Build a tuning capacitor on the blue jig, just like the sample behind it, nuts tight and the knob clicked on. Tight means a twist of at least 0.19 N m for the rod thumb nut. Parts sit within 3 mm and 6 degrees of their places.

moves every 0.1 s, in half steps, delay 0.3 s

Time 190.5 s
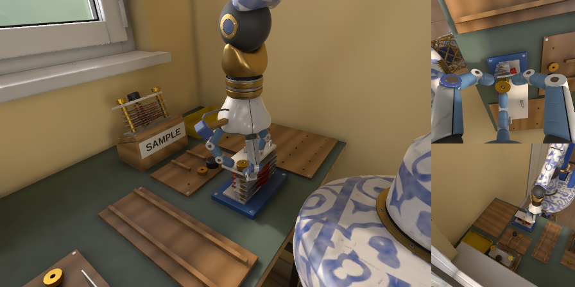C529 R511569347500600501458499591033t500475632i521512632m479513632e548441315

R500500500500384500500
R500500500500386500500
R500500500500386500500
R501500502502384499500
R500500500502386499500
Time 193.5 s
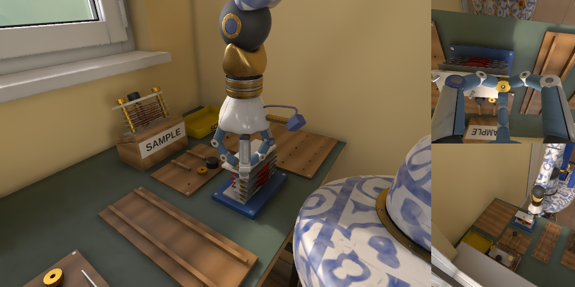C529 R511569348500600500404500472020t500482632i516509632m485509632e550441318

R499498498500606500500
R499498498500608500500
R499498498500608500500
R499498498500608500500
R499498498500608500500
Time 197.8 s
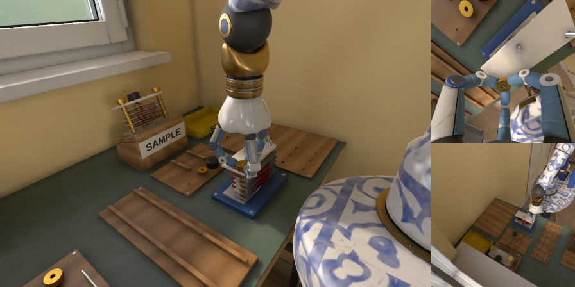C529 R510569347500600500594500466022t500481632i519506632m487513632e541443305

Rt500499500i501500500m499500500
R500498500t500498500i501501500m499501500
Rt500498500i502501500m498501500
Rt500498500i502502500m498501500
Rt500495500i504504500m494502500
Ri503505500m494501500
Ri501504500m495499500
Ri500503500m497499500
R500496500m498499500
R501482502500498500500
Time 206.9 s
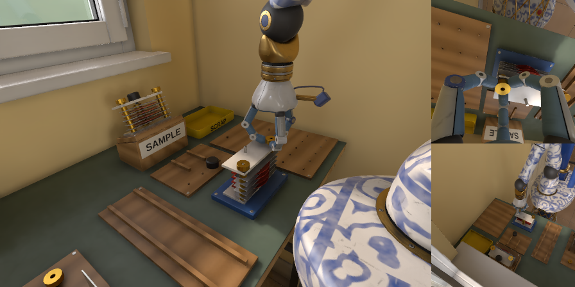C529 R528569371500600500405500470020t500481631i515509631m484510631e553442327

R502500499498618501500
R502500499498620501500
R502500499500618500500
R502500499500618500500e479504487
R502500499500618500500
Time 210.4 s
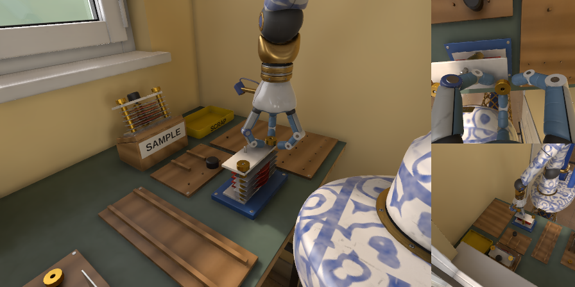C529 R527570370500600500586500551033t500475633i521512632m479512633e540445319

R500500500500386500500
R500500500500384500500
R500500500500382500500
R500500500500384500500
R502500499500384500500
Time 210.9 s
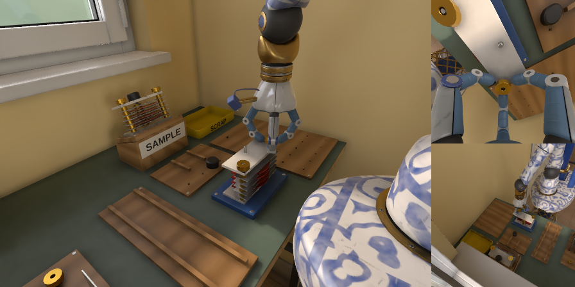C529 R528570370500600501492499600033t500475633i521512632m479512633e547443323

R502500499500384500500
R500500500500384500500
R498498501499382498500
R500498500499384498500
R500500500500384500500e506500503
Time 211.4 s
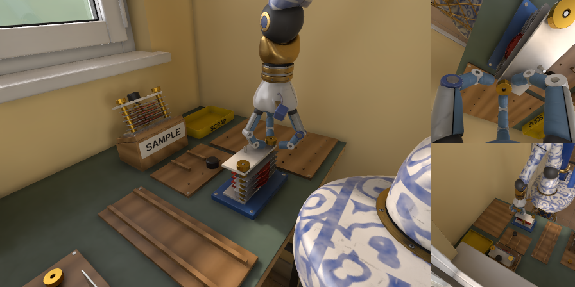C529 R529570370500600500404500527033t500475633i521512632m479512633e551442326

R500500500500384500500
R499500498500384500500
R500500500500384500500
R501500502500384500500
R500498500500382500500
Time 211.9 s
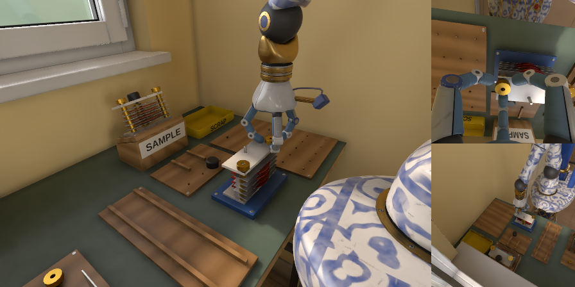C529 R528569371500600500425500434033t500475633i521512632m479512633e554442327

R500496500500402500500t500505500i496498500m505497500
R500492500500432500500
R500492500500464500500t500505500m505497500
R500496500500486500500t500503500i496498501m505497500
Rt500498500m501500500
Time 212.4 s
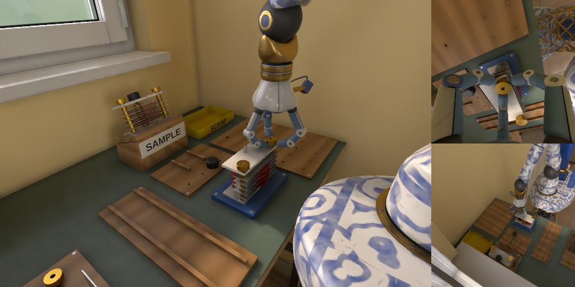C529 R527568371500600500513500401025t500479633i518511632m482510633e557442329

Rt500499500i500499500m502499499
Rt500503498i496498497m505497496
Rt500506497i493496495m509495494
Rm508496495
R501500502m508495495
Ri493496496
hold
Rt500505497i492496495m509495494
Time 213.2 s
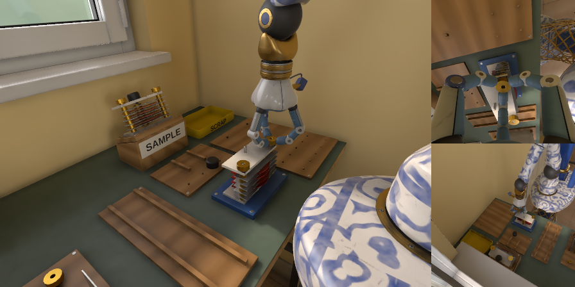C529 R527568371500600500516500401021t500481632i516509632m484509633e557442329

Ri491495494m510494493
R500500500500504500500t500506496m512494492
R500500500500532500500
R501500502500564500500t500505497i492496495m509495494
R501500502500590500500t500504498i493497496m508495495
R501500502500608500500t500505497i492496495m509494494
R501500502500616500500i490495494m510493493
R500500500500618500500t500506497
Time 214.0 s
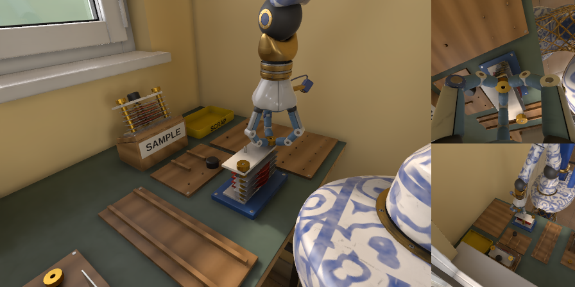C529 R527569371500600500473500404020t500481632i516509632m485509632e556442328

R502498499500618500500
R503498501500616500500
R500500500500616500500
R500500500500616500500e483500491
R500498500500618500500
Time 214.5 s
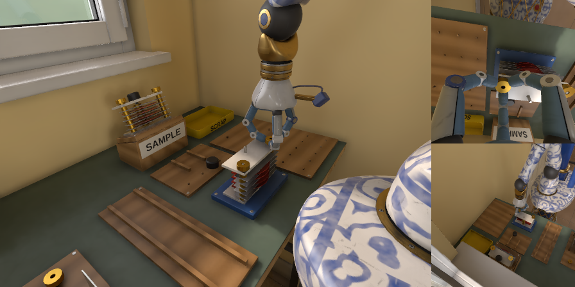C529 R528569371500600500402500481020t500482632i516509632m485509632e553442326

R502498499500618500500
R502500499501614502500
R502500499500616500500
R500500500500618500500
R500500500500616500500
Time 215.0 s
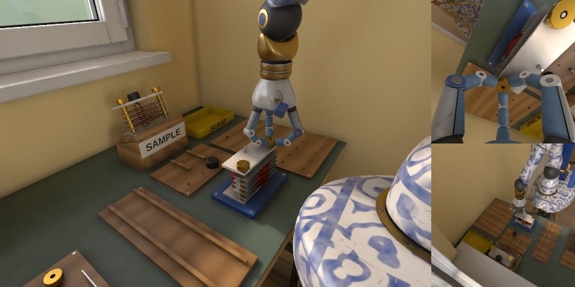C529 R528569370500600500431500572020t500481632i516509632m485509632e550442324

R500500500500618500500
R500500500500618500500i489496494e477504483
R500500500500616500500
R500500500500616500500
R500500500502616499500
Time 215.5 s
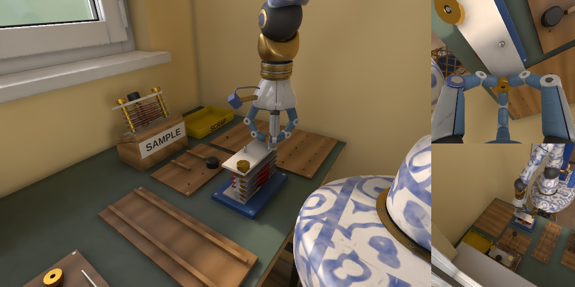C529 R528569370500600500545500589020t500481632i516509632m485509632e545443321

R500500500502616499500
R498500501500616500500
R498500501500618500500
R500498500500616500500
R500498500500610500500t500505497i493497496m509495495e457520474
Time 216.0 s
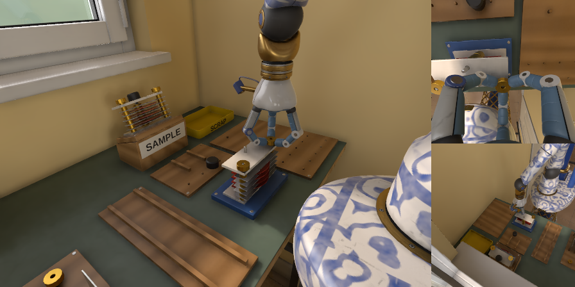C529 R527569370500600500599500511020t500481632i516509632m484509632e538445317

R500498500500584500500t500502499i497499499m503498499
R499498503500554500500t500499500i501500500m499500500
R501500502500526500500t500498500
R500500500t500498500i501501499m499500499
Rt500497500i502501499m499500499
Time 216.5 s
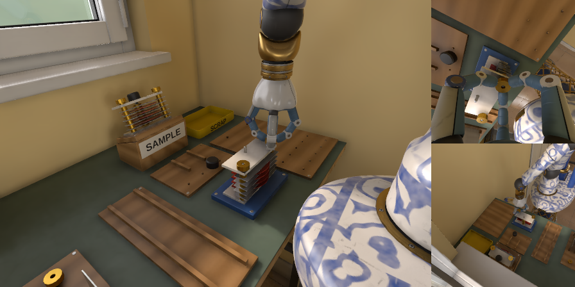C529 R527568371499600500565500424022t500481632i517510633m483510633e529449312

Rt500496500i504503500m496502499
R500500500499496498500m495503499
R500500500499470498500m497502500
R500500500500438500500
R503500501501412502500
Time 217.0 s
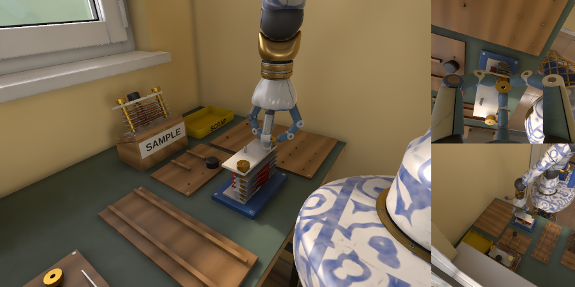C529 R527568371500600500562500422029t500477632i520511632m480511632e528450311

R501498502500394500500
R500498500500384500500
R499500498500384500500
R500500500500386500500
R500500500500384500500
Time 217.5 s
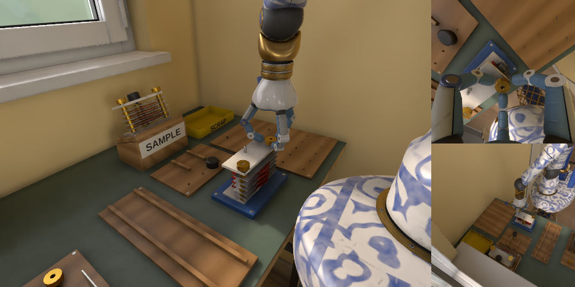C529 R527568370500600500599500485033t500476632i521513632m478513632e537445316

R500498500500384500500
R500498500500382500500
R500500500498386501500
R500500500498386501500
R500500500500384500500
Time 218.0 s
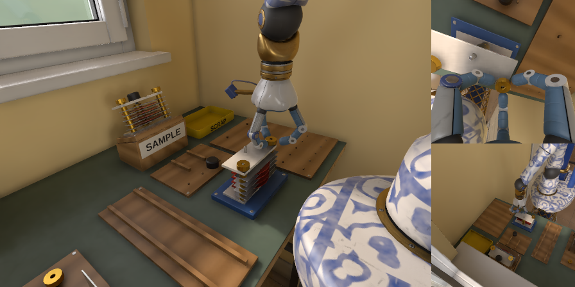C529 R528568370500600501557499582033t500476632i521513632m478513632e545443321

R500500500500384500500
R500500500500384500500
R500498500500384500500
R500498500500384500500
R500500500500384500500
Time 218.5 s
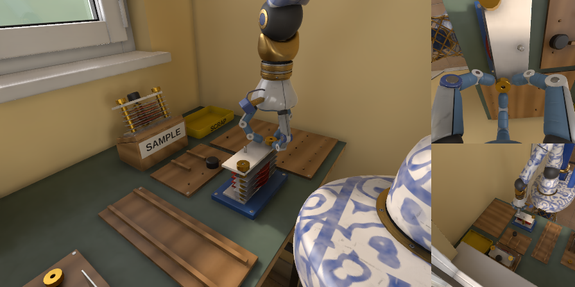C529 R528569370500600500443500582033t500476632i521513632m478513632e550442324

R500500500500382500500
R502500499500382500500
R502500499500384500500
R500500500500384500500
R500500500500384500500
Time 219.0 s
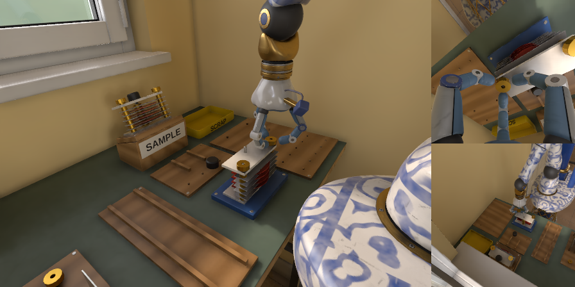C529 R528568371499600500401500486033t500476632i521513632m478513632e554442326

R500500500500382500500
R500500500502384499500
R498500501500386500500t500503500i499499500m502499500
R498500501500414500500t500506500i496498500m504498500e501500502
R500502500500446500500m504498500
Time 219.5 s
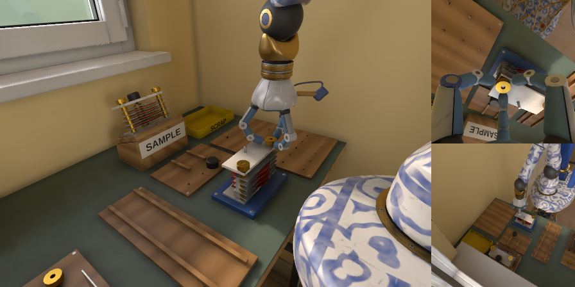C529 R528569371500600500469500405033t500476632i521513632m478513632e556442329

R499500498500472500500i496498500m504498500
Rt500498500i496497500m504497500
R500500500i500499500m504497500
Rt500499500i500499500m500499500
R501500502500504500500t500503499i496497497m504498497
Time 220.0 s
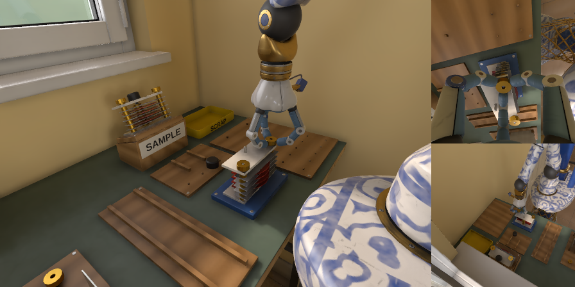C529 R527569371500600500516500401024t500481632i518511633m483510632e557442329

R501500502500528500500t500506497i491495494m507496494
R500500500500560500500t500507497i490494494m509495494
R500500500500588500500t500504498i492496496m507495496
R500498500500608500500t500505497i491496495m508495495
R500498500500616500500t500506497i490495494
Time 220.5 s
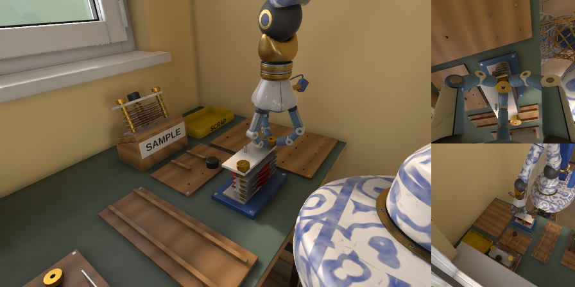C529 R527569371500600500493500400021t500481631i516509632m485509632e556442329

R500498500500618500500m509494494
R500498500500618500500
R500498500500616500500
R502498499500616500500
R500498500500616500500
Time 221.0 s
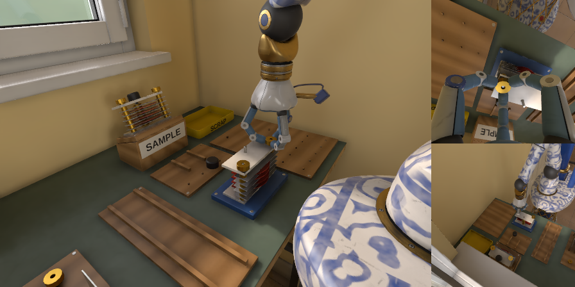C529 R528569371500600500414500448020t500481632i516509632m485509632e554442327

R500500500500618500500
R500500500500618500500
R502498499498618501500e483502487
R502500499500618500500
R500500500500616500500
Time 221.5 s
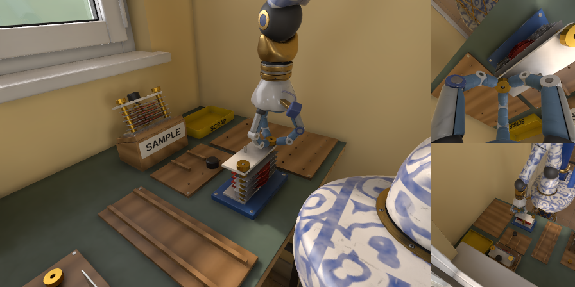C529 R528569370500600500415500553020t500481632i516509632m485509632e550442325

R500498500500616500500
R500498500500616500500
R500498500500616500500
R500498500500616500500
R500498500502616499500
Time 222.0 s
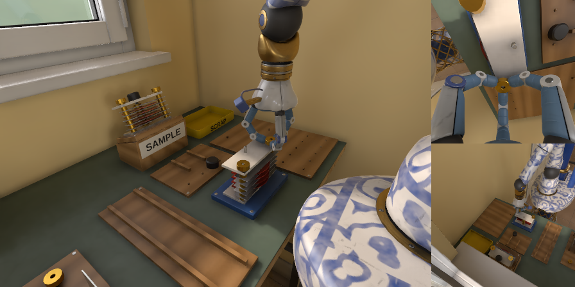C529 R528569370500600500522500598020t500481632i516509632m485509632e546443322

R500498500502616499500
R500498500500616500500
R500498500500616500500e467510478
R500498500500616500500
R500498500500616500500
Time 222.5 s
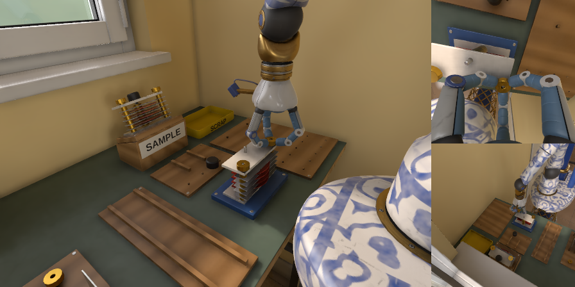C529 R527569370500600500594500534020t500481632i516509632m485509632e540445318

R500498500500614500500i492496495m507496495
R501498502500586500500t500502498i497498498m503498498
R501498502500554500500t500499500i501500500m499500500
R501498502499528498500t500499500i501501500m499500500
Rt500498500i501501500m499500500
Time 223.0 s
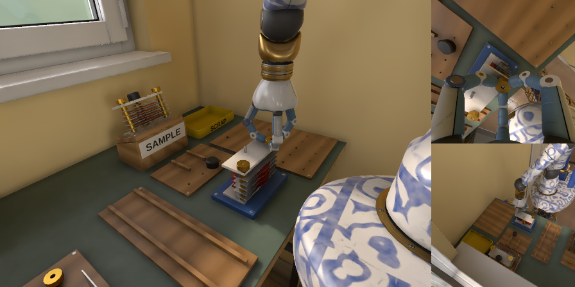C529 R527569370499600500575500434020t500481632i516509632m484509632e530449312

R500500500500500500500t500497500i502501500m499500499
Rt500496500i504502500m496502499
Rm496502499
Ri503502500m497502500
R500500500500480500500
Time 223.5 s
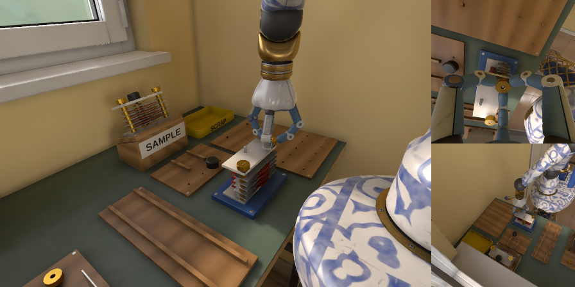C529 R527569371500600500562500421028t500477632i519511632m481511632e528450312

R500500500500448500500
R500500500500420500500
R500498500500398500500
R500498500500386500500
R500500500500384500500
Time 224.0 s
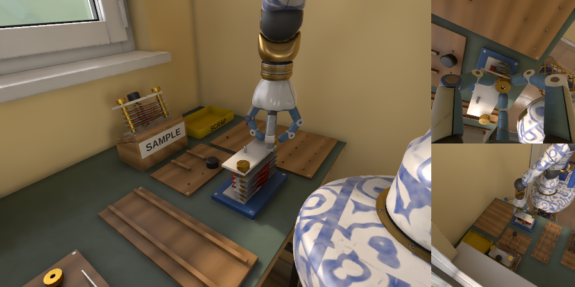C529 R527569370500600500580500441033t500476632i522513632m478513632e532448314

R500500500500384500500
R503500501500386500500
R502500499500384500500
R500500500500384500500
R500498500500382500500
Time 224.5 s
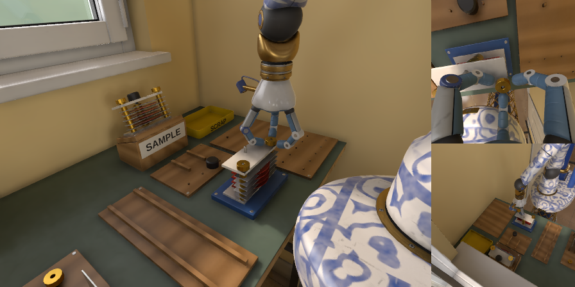C529 R527569370500600500590500543033t500476632i522513632m478513632e542444319

R501498502498382501500
R498500501498384501500
R498500501500384500500
R500500500500384500500
R502500499500384500500
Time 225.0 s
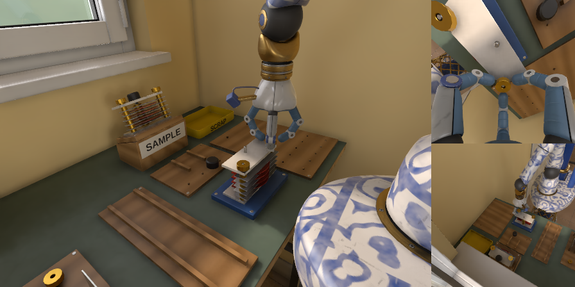C529 R528569370500600500501500600033t500476632i522513632m478513632e548443323

R500500500500384500500
R500498500500386500500
R500500500500384500500
R502500499500382500500
R500500500500384500500
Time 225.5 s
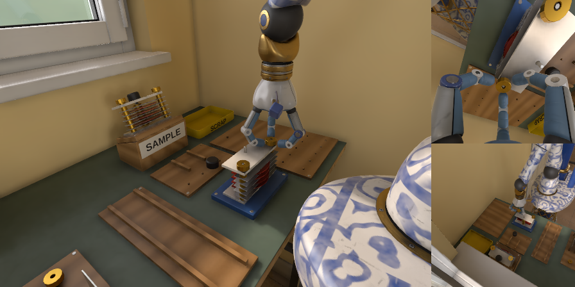C529 R528569370500600500411500546033t500476632i522513632m478513632e552442326

R500500500500384500500
R500500500500384500500
R499498498500384500500e504500502
R499498498500384500500
R500498500500384500500t500501500
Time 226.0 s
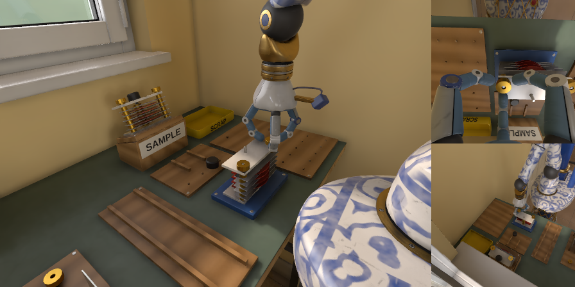C529 R528569371499600500427500432033t500476632i522513632m478513632e555442328

R501500502500404500500t500506500i496498500m504498500
R500502500500434500500
R499502498500466500500i496498500
R500500500500488500500t500500501i496497500m504498500
Rt500497500i496497500m503498500
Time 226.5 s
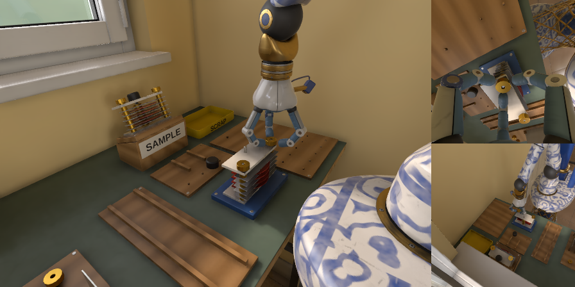C529 R527569371500600500507500400029t500479632i520512632m480512632e557442329

Ri498499500m499500500
Rt500502498i496498497m503498498
R500500500500520500500t500506497i493496495m507496496
R500500500500552500500t500509496i490494492m511494493
R498500501500582500500t500506498i491496495m508495495
